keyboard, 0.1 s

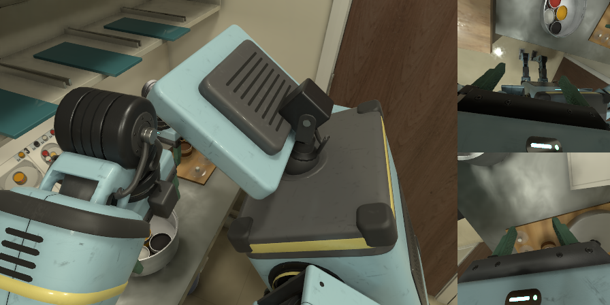R -169 613 732, -1 100 0, -91 -1 42, 72. L -95 376 290, 6 98 20, 32 -21 92, 110. Base. Camera 1582, 2 63 78, 100 -4 0

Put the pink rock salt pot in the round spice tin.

R> d8 w21 q2
